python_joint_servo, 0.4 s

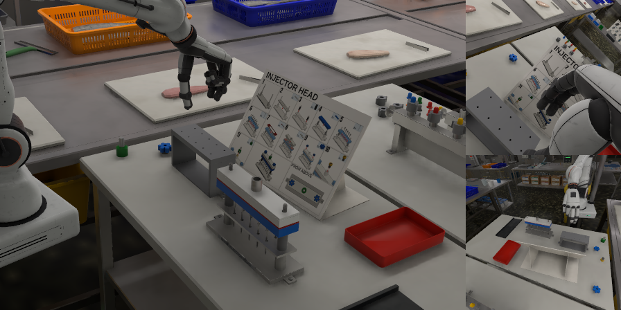R joints 18 -7 115 8 44 -45, 573 -103 1125, 0 -2 -100, 100 5 0, 72, tips 22 20 177, 33 113 178, 9 113 178, -14 57 94, -31 55 85. Torso joints 531. Base. Camera -518 -1332 1811, 62 63 -46, 72 -69 4
arm.servo_j([0.323, -0.115, 2.004, 0.145, 0.771, -0.789])
arm.gripper.move(0.072)
arm.move_thumb(0.022, 0.020, 0.177)
arm.move_index(0.033, 0.113, 0.178)
arm.move_middle(0.009, 0.113, 0.178)
arm.move_ring(-0.014, 0.057, 0.094)
arm.move_little(-0.031, 0.055, 0.085)
torso.move(0.531)
base.move(0.000, 0.000, 0.000)

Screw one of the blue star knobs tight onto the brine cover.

arm.servo_j([0.247, -0.070, 1.997, 0.275, 0.793, -1.009])
arm.gripper.move(0.070)
arm.move_thumb(0.022, 0.021, 0.177)
arm.move_ring(-0.014, 0.058, 0.093)
arm.move_little(-0.030, 0.056, 0.084)
